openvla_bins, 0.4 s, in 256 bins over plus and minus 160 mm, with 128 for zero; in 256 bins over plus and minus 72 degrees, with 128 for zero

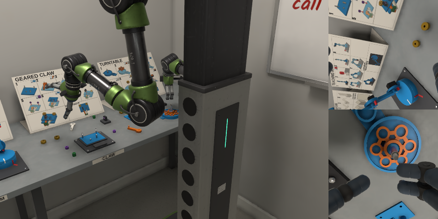R 23 -64 1654, 1 92 39, 15 39 -91, 30, tips 0 -24 129, 12 23 131, -12 23 131. L -460 -37 1264, -68 33 66, 47 88 3, 126, tips 0 75 145, 12 -74 147, -12 -74 147. Base. Camera 692, -1 -92 -39

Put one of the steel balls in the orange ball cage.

96 123 157 128 128 128 49 128 130 128 128 126 128 128 126 128 128 128 128 128 128 128 255 128 128 128 128 128 128 128 128 128 128 128 128
